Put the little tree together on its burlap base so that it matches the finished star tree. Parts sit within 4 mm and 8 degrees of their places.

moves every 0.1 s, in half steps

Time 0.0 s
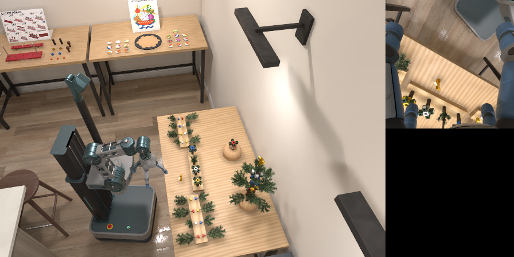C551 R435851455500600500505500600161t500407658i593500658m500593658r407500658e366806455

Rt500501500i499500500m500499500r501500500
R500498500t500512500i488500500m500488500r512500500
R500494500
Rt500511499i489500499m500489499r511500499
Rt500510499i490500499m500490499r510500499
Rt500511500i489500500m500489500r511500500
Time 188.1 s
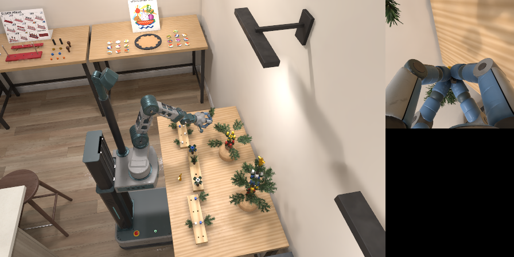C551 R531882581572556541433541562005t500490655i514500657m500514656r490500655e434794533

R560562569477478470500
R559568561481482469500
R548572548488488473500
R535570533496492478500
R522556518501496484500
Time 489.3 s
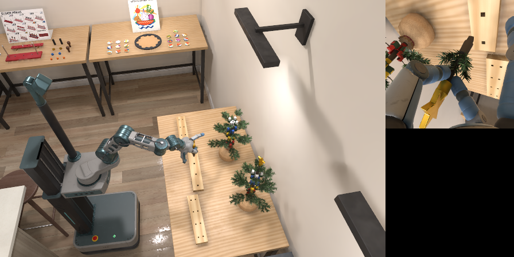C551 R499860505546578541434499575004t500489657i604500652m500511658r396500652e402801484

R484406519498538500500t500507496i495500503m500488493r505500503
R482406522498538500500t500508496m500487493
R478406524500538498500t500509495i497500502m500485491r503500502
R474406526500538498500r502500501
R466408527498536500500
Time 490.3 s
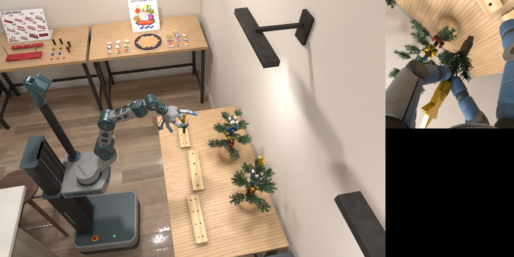C551 R483811516561578512482500598003t500489657i597500656m500511657r402500656e379791503

R451420508
R444426501
R441432493
R443438487
R450458484
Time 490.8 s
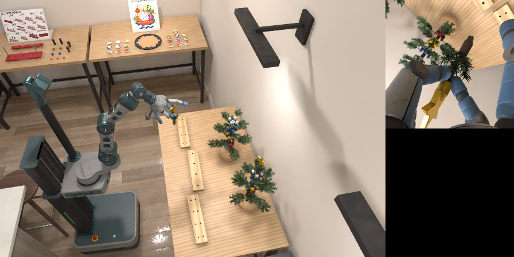C551 R468791516562578511482500598003t500489657i597500656m500511657r402500656e379789494

R463478485
R479492492
R494498497t500505498m500490495r501500500
Rt500503499i501500500m500494497r499500500
Ri503500499r497500498
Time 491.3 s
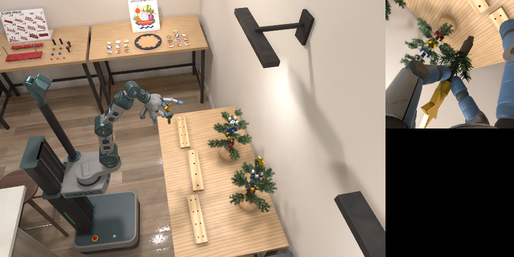C551 R463788514561578512481500598003t500489657i597500656m500511657r403500656e376789490

Ri505500498r495500498
Rt500504498i505500498r495500497 B506500500
B516500500
B528500499
Ri502500499r498500499 B538500499
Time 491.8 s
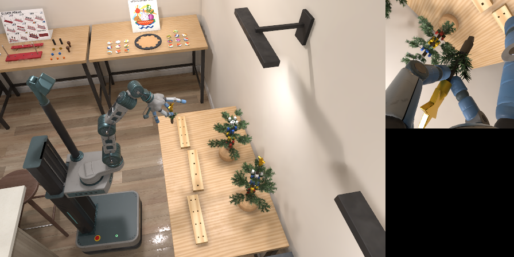C551 R469788514561578512481500598004t500488657i604500653m500511657r397500653e383789491

B547500499
Ri502500498 B555500499
B561500499
B564500499
Ri499500500 B564500498
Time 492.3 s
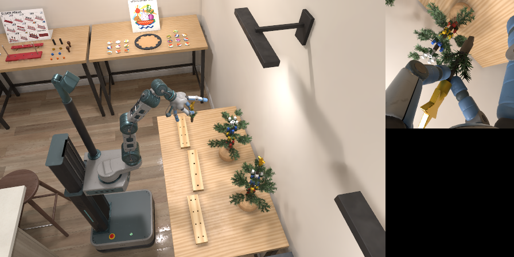C551 R500788517561578512482500598004t500488657i605500652m500511657r395500652e414789494

B563500498
B560500499
B555500499
B548500499
B539500499
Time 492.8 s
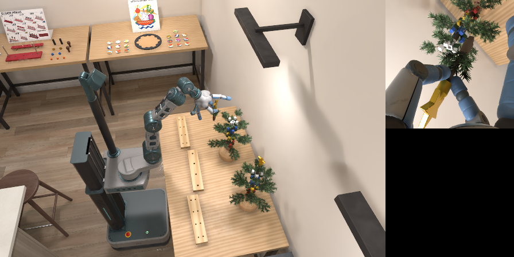C551 R532788520561578511482500598004t500488657i604500652m500511657r395500652e445789497

B528500500
B517500500
hold
hold
hold
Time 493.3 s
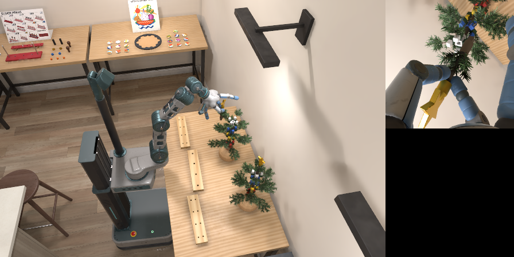C551 R540788521561578511482500598004t500488657i604500652m500511657r395500652e453789498

hold
hold
hold
R512492503
R529486508
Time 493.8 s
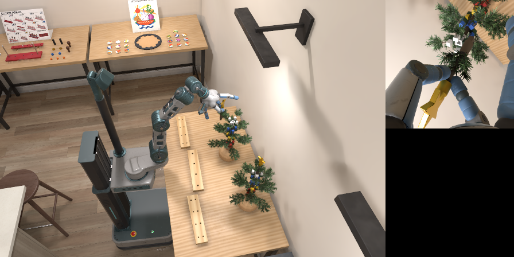C551 R540788521561578511482500598004t500488657i604500652m500511657r395500652e455789498

R547496512
R558504517t500505497i499500501m500493496r501500501
R562510519t500506497i497500502m500492496r504500502
R562524521t500505497e586548539
R556534517498502498500t500506497i496500502m500490495r504500502e534524525
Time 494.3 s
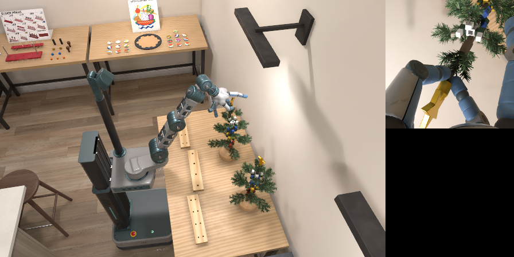C551 R555789525561578511482500598004t500489657i602500653m500511657r398500654e477798505

R535536511t500507497i496500502m500489494r503500502e476490504
R512528503t500508496m500487493r503500501e453476496
R500516500m500485492e468484497
Rt500508495i498500501r502500501e486494499
Rt500506497m500489494
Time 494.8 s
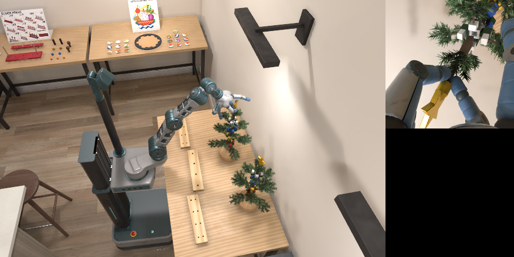C551 R559796527562578510483501599003t500489657i598500655m500511657r402500655e471795506

Rt500503498m500494496
Ri502500499m500494497r498500499
Ri504500498r496500498
R502504500502500502500i505500497r495500497
R504508500504502502500i505500498r496500498
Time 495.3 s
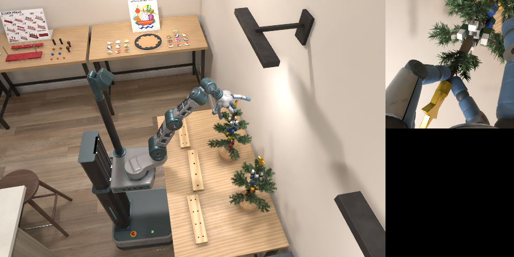C551 R559796527561578510483500599004t500489656i601500654m500511657r399500654e471795505

R504512500504502500500
R500512504504500500500
R498508502i501500499r499500499
hold
hold
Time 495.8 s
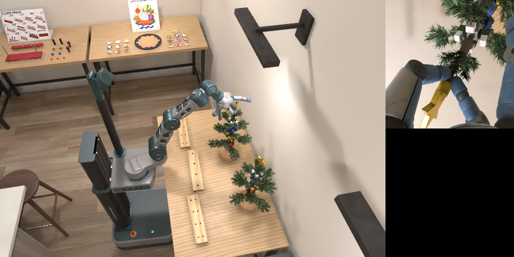C551 R560798527561578512484498599004t500489656i604500652m500511657r397500653e468794505

hold
R500500500
R502502500500502498500
R500506500
R498506502
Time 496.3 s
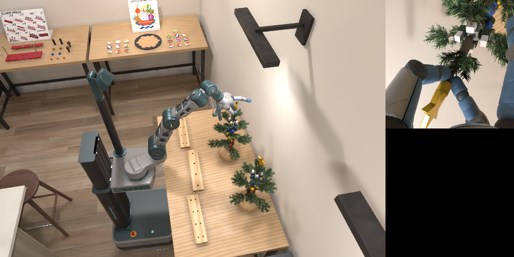C551 R560799527562578512484498599004t500489656i605500652m500511657r396500652e467794506

R500506498
R500508498
R498506500
R500506502
R502508500
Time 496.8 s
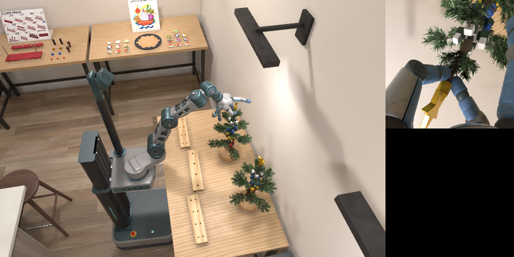C551 R560801527562577512484498599004t500489656i605500652m500511657r396500652e465793507

R502510500
R500510502
R500510502
R500510500
R500510500
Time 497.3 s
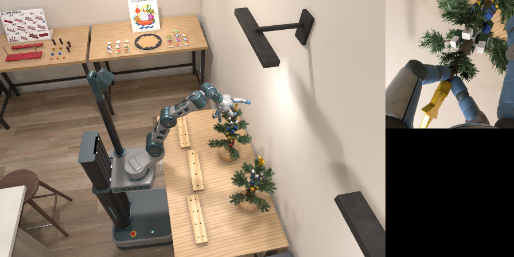C551 R560804527562578512484498599004t500489656i605500652m500511657r396500652e464794509

R500508500
hold
Rt500503499m500493496r499500500
R502500500t500504498i498500501m500491495r501500501
Ri496500502r504500502
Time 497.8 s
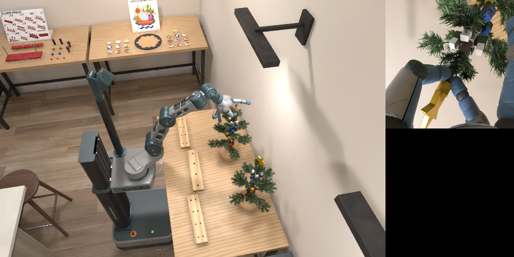C551 R560804527562577512484498599004t500488657i604500652m500511657r396500652e463794510

Rt500505498i495500503r505500503
Ri495500503r505500502
hold
hold
Rt500503499m500495498
Rt500501500i501500499m500499500r499500500
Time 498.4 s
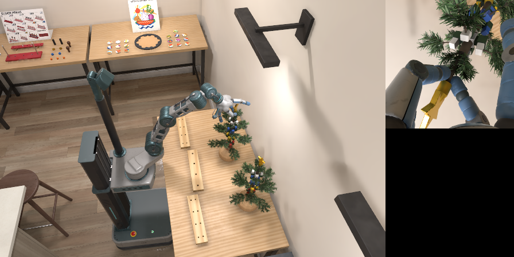C551 R560804527562578512484498599004t500488657i598500656m500511657r402500655e463794510

R500502498t500498500m500502500r498500500
Rt500496500m500504500
Rt500490500i507500497m500510500r494500497
Rt500478500i515500491m500522500r486500492
Rt500477500i517500489m500524500r482500488
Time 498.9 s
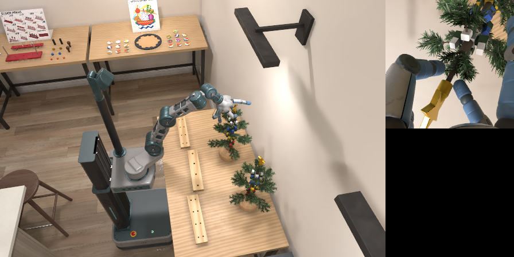C551 R560805527562578512484498599034t500473657i608500650m500525658r392500651e463794510

R500498500t500482500i514500490r483500488
Rt500492500i511500492r488500491
Rt500498500i508500494
R498498498i505500495m500501500r496500496
R496494496
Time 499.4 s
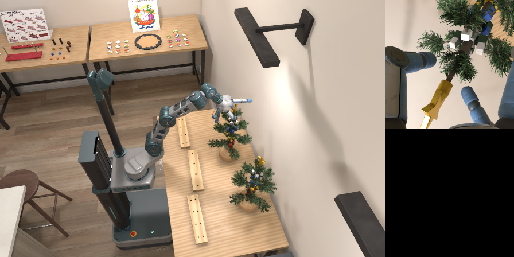C551 R560804527562578512484498599060t500461657i623500639m500539657r377500639e463794510

R490484495
R481476494i501500499r499500499
R471468492
R463460495
R455456494
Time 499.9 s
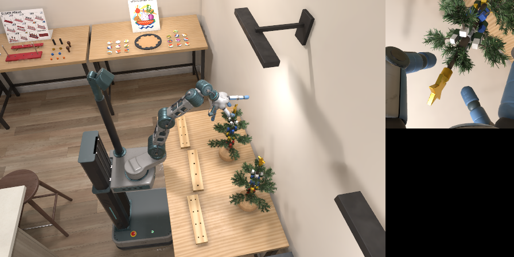C551 R553796526562577511484498599059t500461657i624500638m500539657r376500638e461792505

R449456492
R447458490
R449460490
R461470493
R482486498
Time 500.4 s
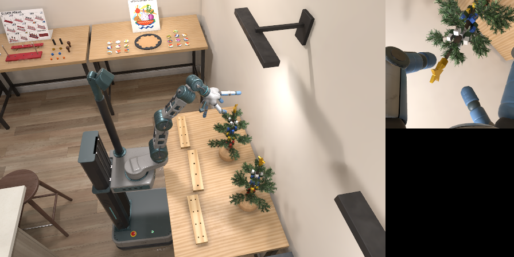C551 R541786523562577512484498599059t500461657i624500638m500539657r376500638e457790500

R496498500
hold
hold
hold
hold
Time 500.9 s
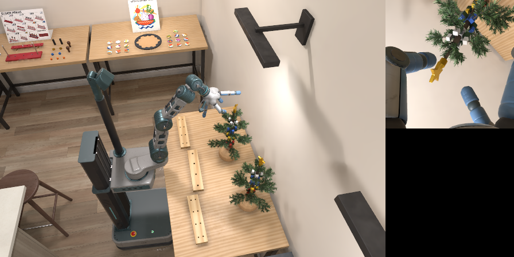C551 R541786524562578512484498599059t500461657i624500638m500539657r376500638e457790500

hold
hold
hold
hold
hold
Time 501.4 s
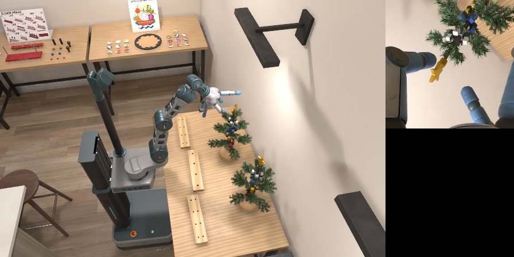C551 R541786524562578512484498599059t500461657i624500638m500539657r376500638e457790500

done
